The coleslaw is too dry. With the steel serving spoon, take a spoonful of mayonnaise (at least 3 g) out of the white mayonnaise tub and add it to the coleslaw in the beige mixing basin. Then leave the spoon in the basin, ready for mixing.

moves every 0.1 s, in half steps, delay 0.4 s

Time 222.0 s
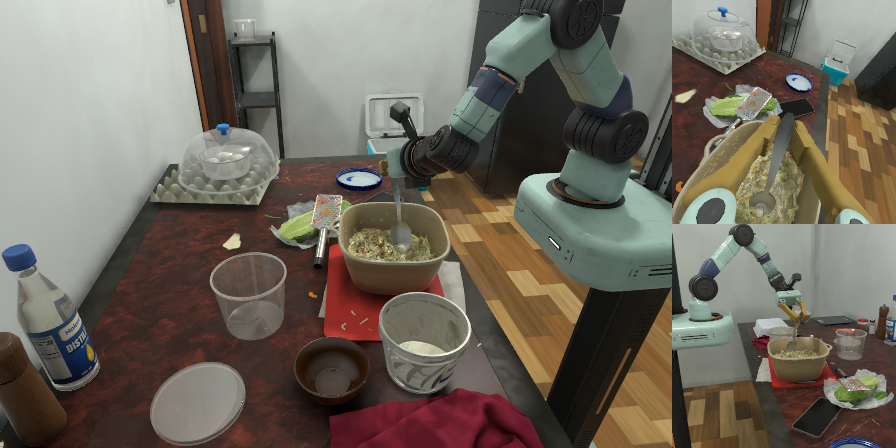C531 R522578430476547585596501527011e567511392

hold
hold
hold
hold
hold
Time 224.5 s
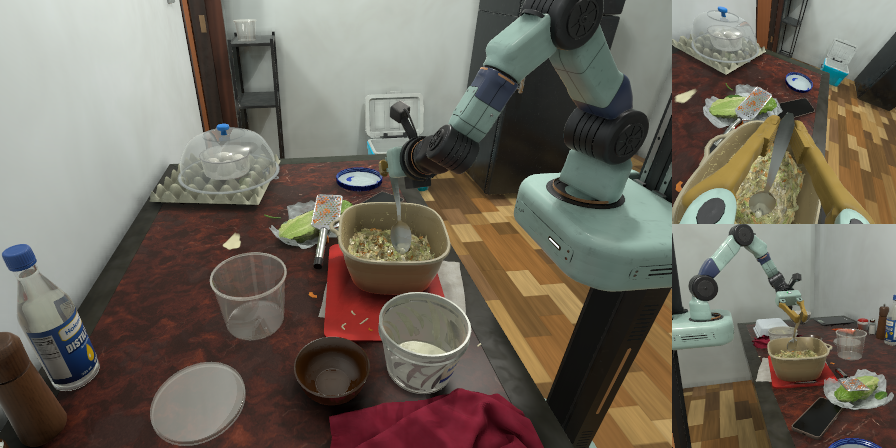C531 R522578430476547585596501527011e567511392

hold
hold
hold
hold
hold
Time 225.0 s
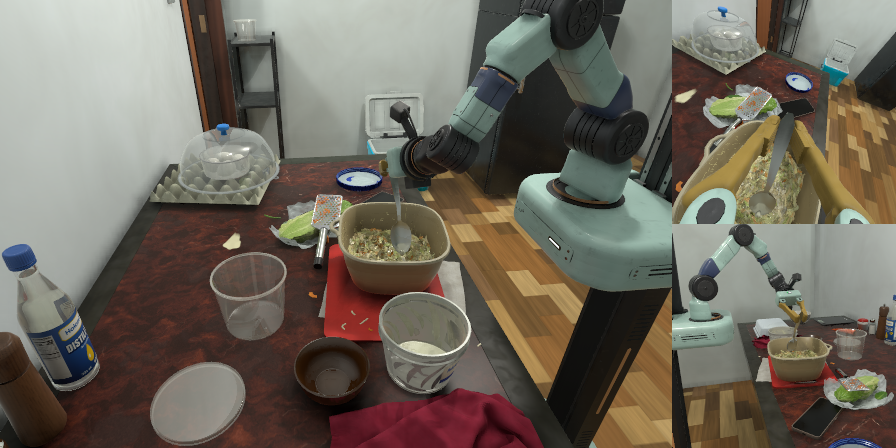C531 R522578430476547585596501527011e567511392

hold
hold
hold
hold
hold
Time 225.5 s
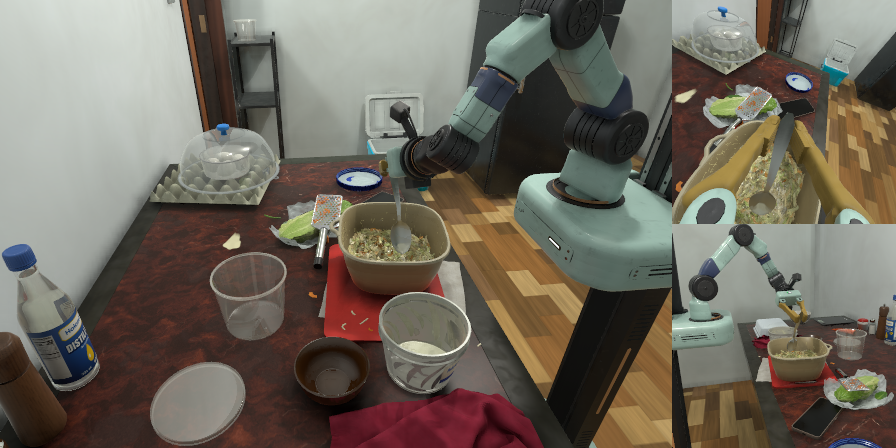C531 R522578430476547585596501527011e567511392

hold
hold
hold
hold
hold
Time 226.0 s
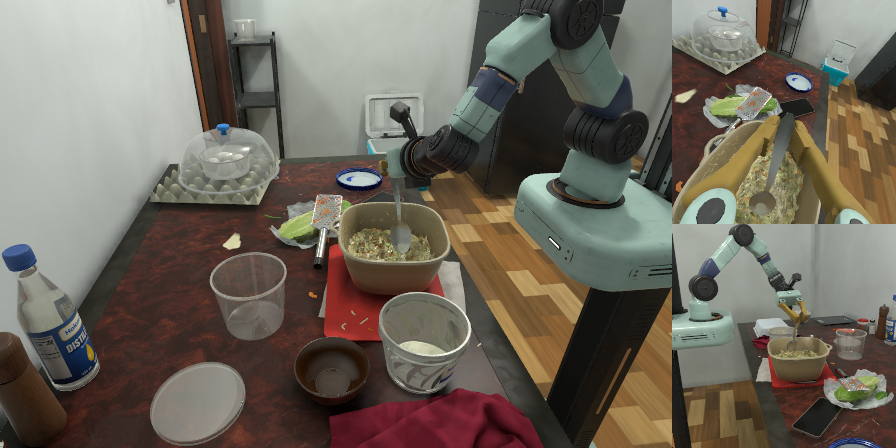C531 R522578430476547585596501527011e567511392

R500478494500496500500
R497456484498490500500
R495442466496484498500
R492438448496478498500
R485454427498472500500
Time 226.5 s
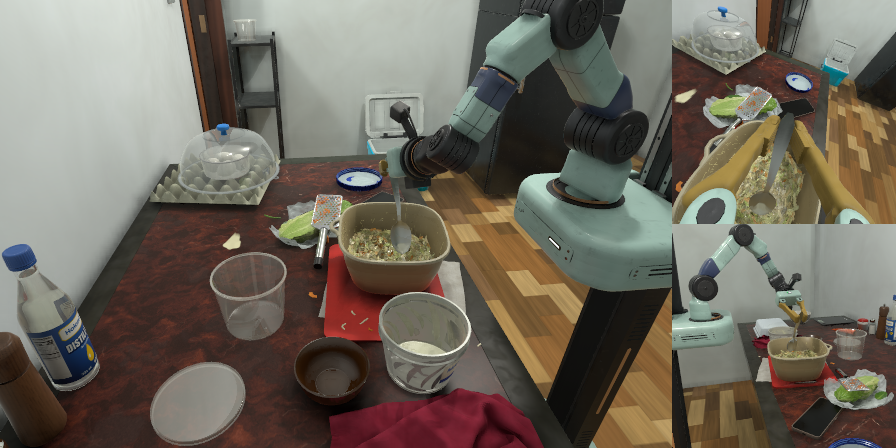C531 R522578430476547585596501527011e567511392

R481474411500468500500
R478488403500468500500
R480496399500468500500
R482500399500468500500
R482502399498466500500
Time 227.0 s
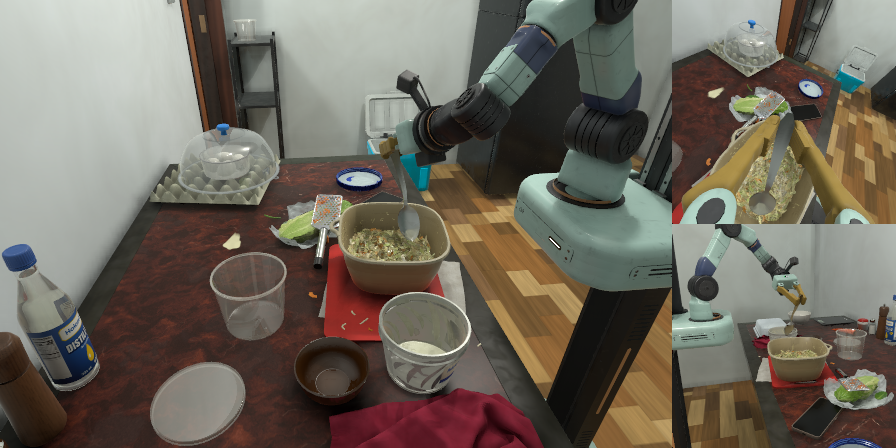C531 R520564419462550578590501543011e578504392

R480506399498466498500
R480514399498466498500
R476530407496464498500
R473546421496464494500
R470566445494464492500
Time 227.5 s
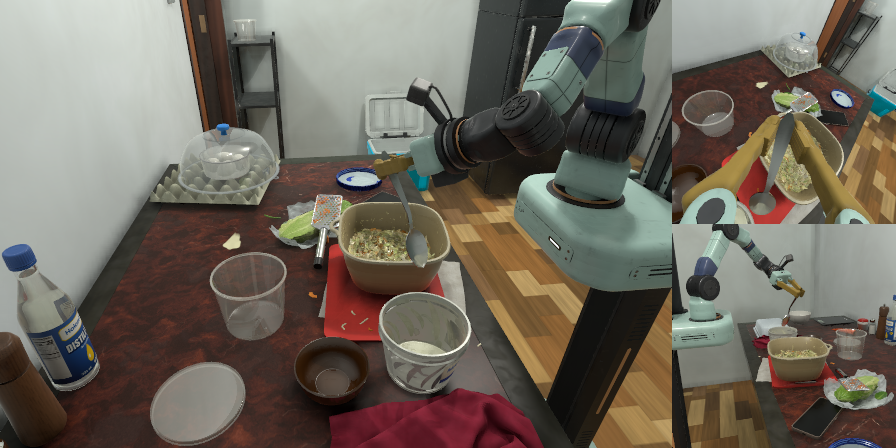C531 R515563392441550564574501567011e580505384

R469584467494466490500
R469596481494468488500
R471596487491472486500
R478580491494478488500
R486558493496482492500
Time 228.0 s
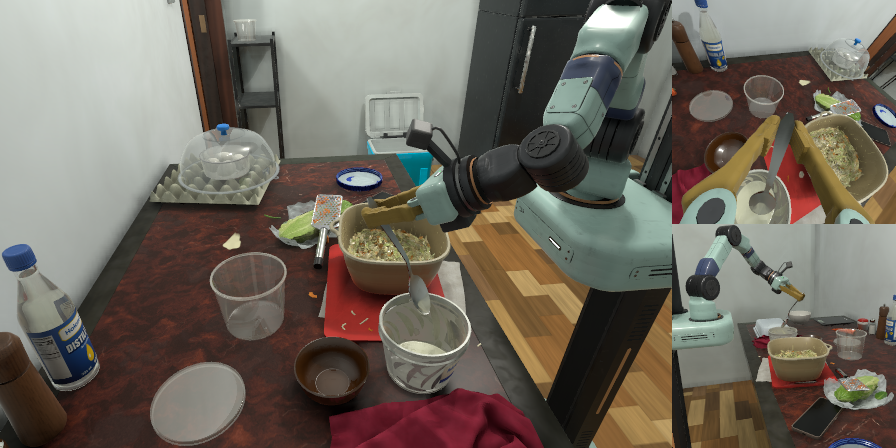C531 R508572370427553542550500587012e578510377

R494532496
hold
R500502502498500498500
hold
hold
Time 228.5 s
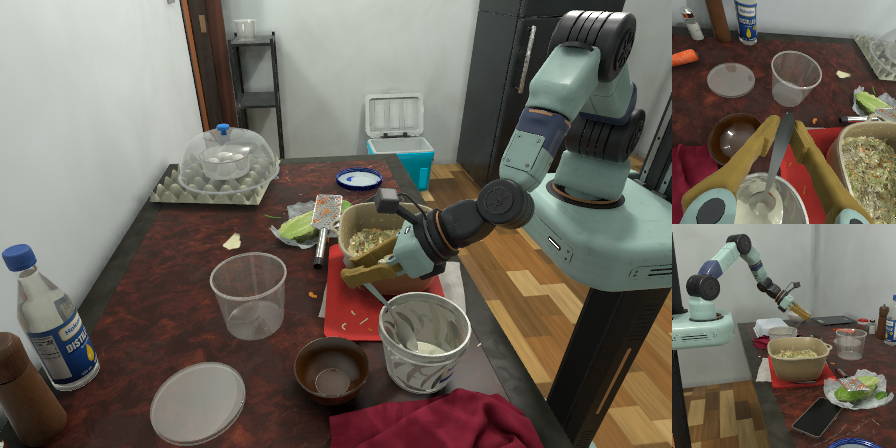C531 R501593367424561523530501596012e570518375

hold
hold
hold
hold
hold
